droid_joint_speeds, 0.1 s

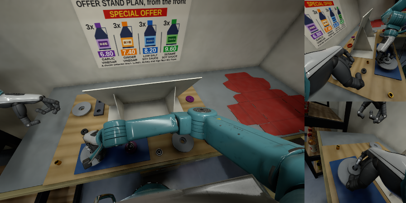R joints 59 0 -86 101 33 -63 68, 307 202 49, -25 29 -92, 76 65 -1, 27, tips 17 18 107, 16 75 108, 6 45 63. L joints 36 52 -6 89 99 -100 -23, 419 340 164, -36 -30 -88, -64 77 0, 26, tips 16 -18 107, 17 -76 107, 6 -44 74. Torso joints 353. Base. Camera 130 -13 526, 65 -11 -75, -16 -99 0

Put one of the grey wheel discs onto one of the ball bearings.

[0.05, -0.01, 0.05, 0.06, 0.06, -0.09, 0.01, 0.67, 0.003, -0.025, 0.020, -0.005, 0.027, 0.020, 0.000, -0.005, 0.020, 0.00, 0.00, 0.00, 0.00, 0.00, 0.00, 0.00, 0.73, 0.000, 0.000, 0.000, 0.000, 0.000, 0.000, 0.000, 0.000, 0.000, 0.000, 0.000, 0.000, 0.00]
